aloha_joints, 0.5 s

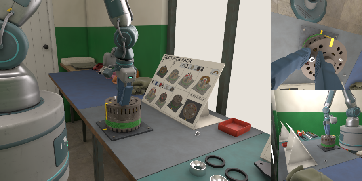R joints -18 23 137 34 23 -32, 359 165 135, -7 21 -98, -30 93 22, 17. Torso joints 255. Camera 328 -632 399, 10 96 -27, 99 -11 0
[-0.315, 0.410, 2.390, 0.600, 0.403, -0.563, 0.19, 0.255]

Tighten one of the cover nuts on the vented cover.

[-0.312, 0.431, 2.346, 0.482, 0.479, -0.729, 0.19, 0.255]
